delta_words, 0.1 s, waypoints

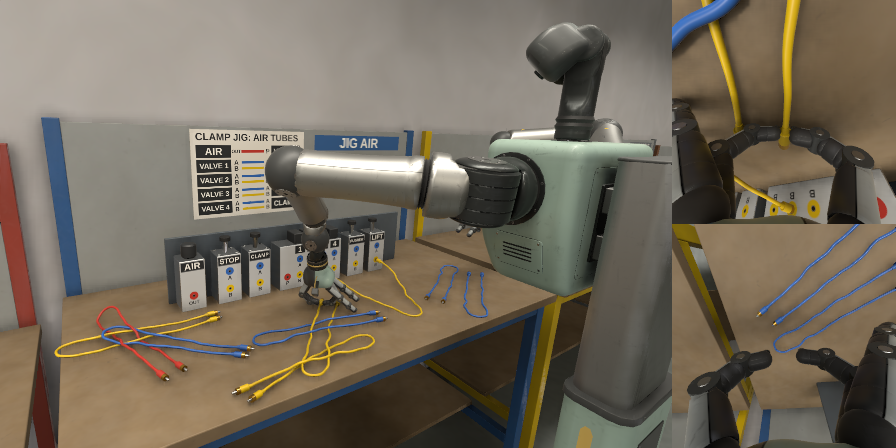R 529 342 1326, -5 100 8, -83 0 -56, 24, tips 0 -22 129, 23 100 132, 0 20 130, -23 99 132. L -24 526 1077, 9 96 25, -99 5 16, 6, tips 0 14 127, 23 -102 130, 0 -10 129, -23 -103 128. Base. Camera 527, 1 25 97, 100 -4 0

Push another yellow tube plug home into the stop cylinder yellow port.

R right 0 tipaway 0 open 1t500500500i500503497m500500500r500504496 L left 3 up 28 tipright 1 close 6t500483490i500500500m500527480r500500500 B500500500
